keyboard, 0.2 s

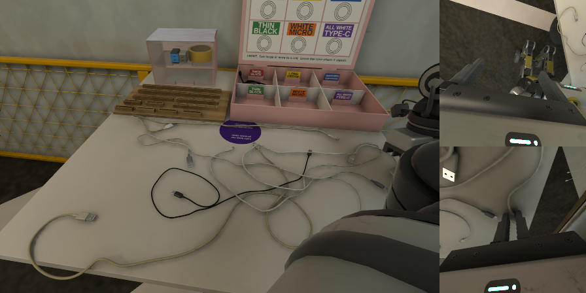R 382 350 272, 4 97 -25, 99 0 15, 14. L -377 -48 -146, 0 100 0, 77 0 64, 110. Base. Head -40 42. Camera 364, 0 67 74, 100 0 0

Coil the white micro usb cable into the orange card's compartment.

R> r2 x13
